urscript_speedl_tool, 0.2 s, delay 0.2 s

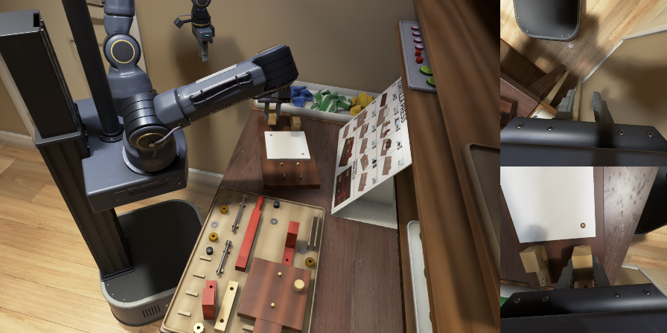R 104 767 1044, 0 100 0, -100 0 -4, 26. L -158 665 1286, 0 100 -1, -39 1 92, 30. Base. Camera 1601, 2 70 71, 100 -3 0

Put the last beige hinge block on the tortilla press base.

speedl(in_tool([0.003, -0.002, 0.004, 0.00, 0.00, 0.00]), a=5) # right
rq_move(254) # right
speedl(in_tool([0.000, 0.000, 0.000, 0.00, 0.00, 0.00]), a=5) # left
rq_move(185) # left
set_base([0.000, 0.000, 0.00])
